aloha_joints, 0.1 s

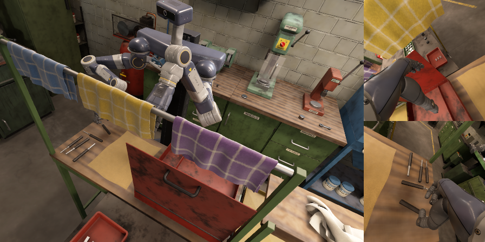R joints 59 73 -100 126 34 -92 90, 418 -210 63, 0 0 -100, 93 -38 0, 17, tips 16 23 107, 17 68 108, 6 44 74, -10 40 66, -21 39 60. L joints 24 98 -34 74 50 -116 28, 561 188 400, 0 0 -100, -100 0 0, 96, tips 15 12 123, 21 -106 124, 4 -106 125, -13 -107 122, -28 -104 102. Torso joints 554. Base. Camera 1013 450 873, -71 -24 -66, -44 89 15
[0.421, 1.710, -0.600, 1.286, 0.875, -2.017, 0.491, 1.00, 0.015, 0.012, 0.123, 0.021, -0.106, 0.124, 0.004, -0.106, 0.125, -0.013, -0.107, 0.122, -0.028, -0.104, 0.102, 1.025, 1.283, -1.739, 2.207, 0.592, -1.611, 1.562, 0.18, 0.016, 0.023, 0.107, 0.017, 0.068, 0.108, 0.006, 0.044, 0.074, -0.010, 0.040, 0.066, -0.021, 0.039, 0.060, 0.554, 0.000, 0.000, 0.000]

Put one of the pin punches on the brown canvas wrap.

[0.422, 1.707, -0.601, 1.289, 0.875, -2.016, 0.492, 1.00, 0.015, 0.012, 0.123, 0.021, -0.106, 0.124, 0.004, -0.106, 0.125, -0.013, -0.107, 0.122, -0.028, -0.104, 0.102, 1.034, 1.255, -1.790, 2.193, 0.540, -1.584, 1.573, 0.12, 0.017, 0.027, 0.105, 0.018, 0.063, 0.106, 0.006, 0.044, 0.073, -0.010, 0.040, 0.064, -0.021, 0.039, 0.059, 0.554, 0.000, 0.000, 0.000]
